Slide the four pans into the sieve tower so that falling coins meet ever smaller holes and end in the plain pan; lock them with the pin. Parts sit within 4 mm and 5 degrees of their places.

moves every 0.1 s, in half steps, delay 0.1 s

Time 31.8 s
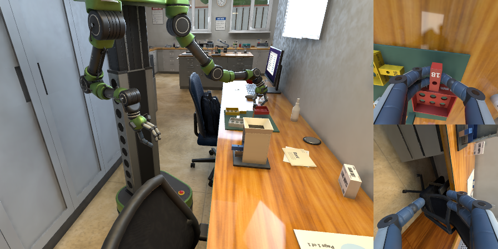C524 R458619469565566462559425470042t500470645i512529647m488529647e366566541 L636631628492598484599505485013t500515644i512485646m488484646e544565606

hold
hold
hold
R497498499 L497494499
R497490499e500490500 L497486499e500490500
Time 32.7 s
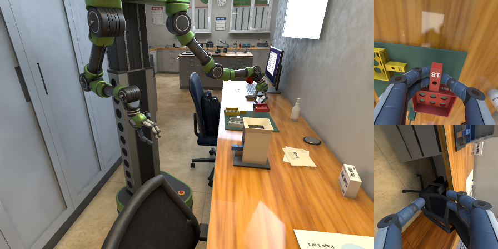C524 R458615469565566462559425470042t500470645i512529647m488529647e366563541 L637626628492598484599505485013t500515644i512485646m488484646e544562606

R497434499e497444499 L498432501e500444500
R497438499e497444499 L498436501e500444500
R498442501e497444499 L498440501e500444500
R498444501e497444499 L498440501e500444500
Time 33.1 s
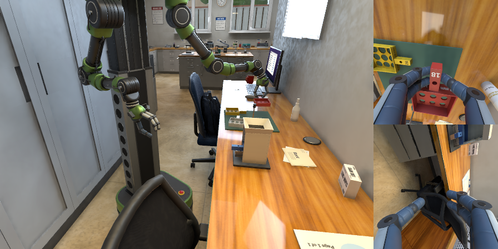C524 R458605469565566461559425470042t500470645i512529647m488529647e366554541 L636616628492598484599505485013t500515644i512485646m488484646e544554606

R497446499e499444498 L497442499e500444500
R497446499e500444500 L497442499e500444500
R497444499e499444498 L497442499e500444500
R497446499e497444499 L497444499e500444500
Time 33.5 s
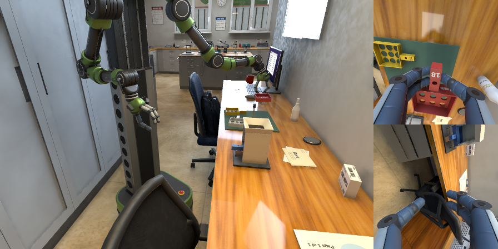C524 R458596469565566462559425470042t500470645i512529647m488529647e366545541 L636607628492598484599505485013t500515644i512485646m488484646e544545606

R497446499e497444499 L498444501e500444500
R497446499e497444499 L498442501e500444500
R497446499e497444499 L498444501e500444500
R497444499e497444499 L497442499e500444500
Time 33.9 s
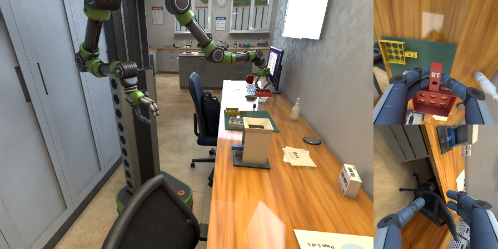C524 R458588469565566461559425470042t500470645i512529647m488529647e366537541 L637598628492598484599505485013t500515644i512485646m488484646e544536606

R497444499e497444499 L497442499t500475487m500523489e500444500
R496446499e497444499 L497444499e500444500
R496454499e497444499 L497452499e503444501
R496466499e499452498 L497464499e503450501
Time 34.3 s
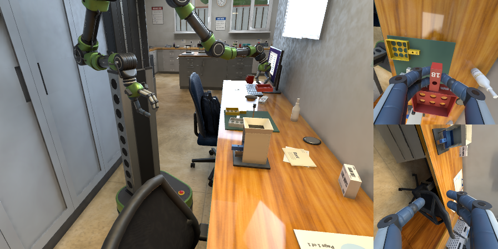C524 R458579469565566461559425470042t500470645i512529647m488529647e366528541 L637590628492598484599505485013t500515644i512485646m488484646e544527606

hold
hold
hold
hold
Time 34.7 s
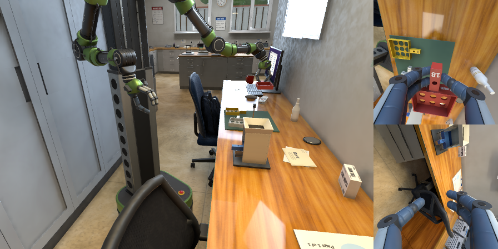C524 R458576469565566461559425470042t500470645i512529647m488529647e366522541 L637587628492598484599505485013t500515644i512485646m488484646e544521606

L477486487500502500500
L453480472500510500500
L420478451500530500500
L396482434500552500500
L382488423498570501500
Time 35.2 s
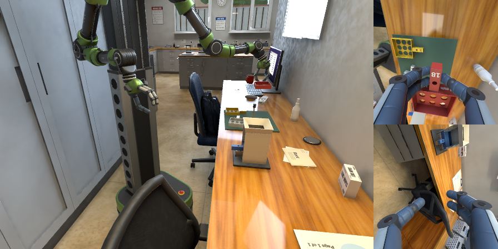C524 R458576469565566461559425470042t500470645i512529647m488529647e366522541 L631585624492598484598505480013t500515644i512485646m488484646e538526603

L379492420499580503500
L384498423499584503500
R500500500 L389502425499586503500
L396508427499586503500
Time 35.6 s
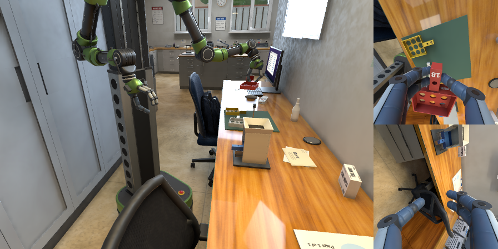C524 R457576469565566461559425470042t500470645i512529647m488529647e366522541 L613583612486598489583506444013t500515644i512485646m488484646e526535597

L401510425499588503500
L408514425499588503500
L413518423499588503500
L415524423499586498500
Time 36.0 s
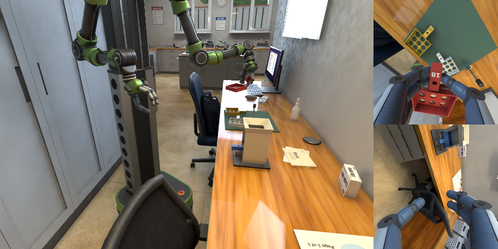C524 R458576469565566461559425470042t500470645i512529647m488529647e366522540 L597585601482598498548506412013t500515644i512485646m488484646e517539592

L415528421501584491500
L414532419504582482500
L416534418507580477500
L420536419509580476500
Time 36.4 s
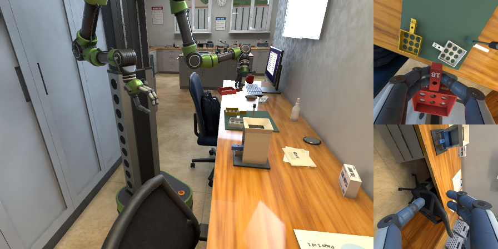C524 R458576469565566461559425470042t500470645i512529647m488529647e366522540 L584590589488599506504507400013t500515644i512485646m488484646e506542586

L425538422511580477500
L430538424512582479500
L436538428511582484500
L439538432513584487500
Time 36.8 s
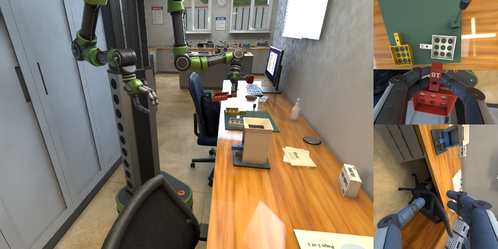C524 R457576469565566462559425470042t500470645i512529647m488529647e366522540 L572596577506599514462515409013t500515644i512485646m488484646e490544582

L442540435513584489500
L445540436514584491500
L447538435513584494500
L449536435513584496500
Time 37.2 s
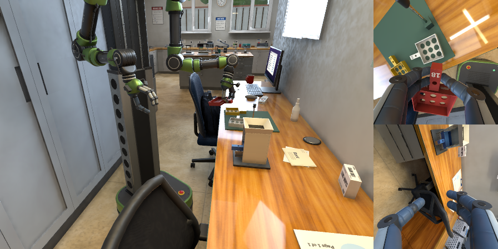C524 R458576469565566462559425470042t500470645i512529647m488529647e366522540 L564602566520597516427525437013t500515644i512485646m488484646e481544583

L449534435512584498500
L451534434513584500500
L450534432513584500500
L451532430513584500500t500476488i500524489m500524489
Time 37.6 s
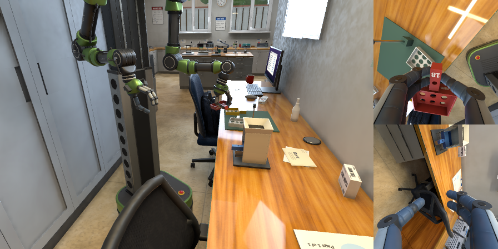C524 R457576469565566462559425470042t500470645i512529647m488529647e366522540 L556608555528595511407530478013t500515644i512485646m488484646e477543586

L451530428513584500500
L452528425513586500500
L453528423513586502500
L454526418513586502500
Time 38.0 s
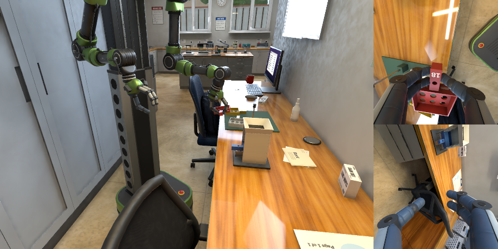C524 R457576469565566462559425470042t500470645i512529647m488529647e366522540 L548613544532594504408531525013t500515644i512485646m488484646e479543589

L453524415513584502500
L453520410513584502500
L454518406513584502500
L456514399513584502500
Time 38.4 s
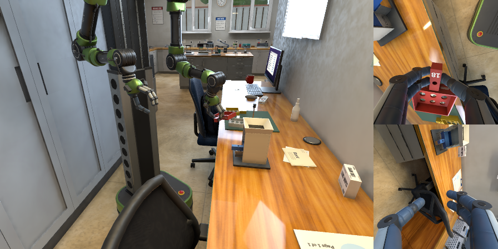C524 R457576469565566462559425470042t500470645i512529647m488529647e366522540 L541617530532595496430526566013t500515644i512485646m488484646e484544587

L456512392513584502500
L457506384516584503500
L458504375518582503500
L462502367518580503500
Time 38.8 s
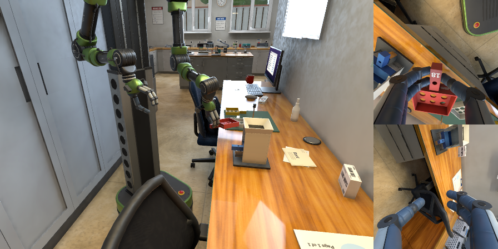C524 R457576469565566462559425470042t500470645i512529647m488529647e366522540 L534620513527596490467519592013t500515644i512485646m488484646e489544579

L468502365516574503500
L479504374511560503500
L491508391506542500500
L505510420502524499500
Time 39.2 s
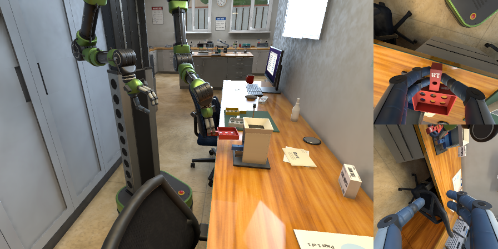C524 R457576469565566462559425470042t500470645i512529647m488529647e366522540 L529621492521597489507510599013t500515644i512485646m488484646e493541561

L515510449500512500500
L516508472
L514504485
L507502496
